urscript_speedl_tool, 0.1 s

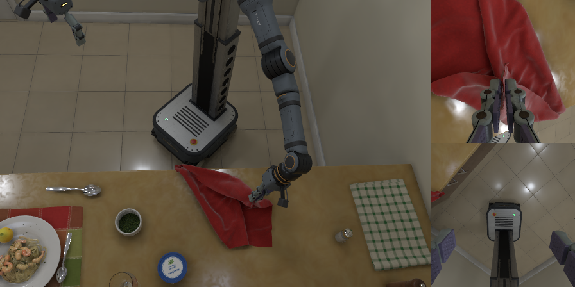R -342 769 718, 0 100 0, -75 0 66, 106. L 234 1171 396, -42 88 -19, -90 -44 -2, 4. Camera 1295, 7 89 45, 100 -8 0

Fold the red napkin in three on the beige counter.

speedl(in_tool([0.000, 0.000, 0.000, 0.00, 0.00, 0.00]), a=5) # right
rq_move(0) # right
speedl(in_tool([-0.084, -0.039, -0.055, -0.20, -0.18, -0.04]), a=5) # left
rq_move(253) # left
